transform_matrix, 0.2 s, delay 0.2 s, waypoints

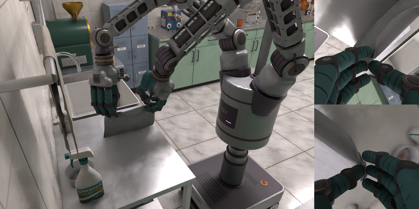R 857 -74 1098, 6 18 -98, 70 69 17, 0, tips 0 -18 230, 37 2 233, 0 10 235, -37 0 233. L 644 -65 1100, 0 -51 -86, 70 -61 36, 0, tips 0 19 230, 37 -1 233, 0 -9 235, -37 -2 233. Camera 1034 857 1695, -36 -78 -52, -91 42 0
right matrix: -0.709 0.703 0.060 0.857 0.700 0.690 0.184 -0.074 0.088 0.172 -0.981 1.098; gripper: 0.000; thumb: 0.000 -0.018 0.230; index: 0.037 0.002 0.233; middle: 0.000 0.010 0.235; ring: -0.037 0.000 0.233
left matrix: 0.709 0.705 0.005 0.644 0.610 -0.610 -0.506 -0.065 -0.353 0.362 -0.863 1.100; gripper: 0.000; thumb: 0.000 0.019 0.230; index: 0.037 -0.001 0.233; middle: 0.000 -0.009 0.235; ring: -0.037 -0.002 0.233

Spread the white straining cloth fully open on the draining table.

right matrix: -0.711 0.700 0.071 0.856 0.697 0.686 0.209 -0.042 0.098 0.197 -0.975 1.063; thumb: 0.000 -0.013 0.228; index: 0.037 0.003 0.233; middle: 0.000 0.003 0.233
left matrix: 0.706 0.708 0.007 0.643 0.636 -0.630 -0.445 -0.033 -0.311 0.318 -0.896 1.065; thumb: 0.000 0.014 0.228; index: 0.037 0.000 0.233; middle: 0.000 -0.003 0.233
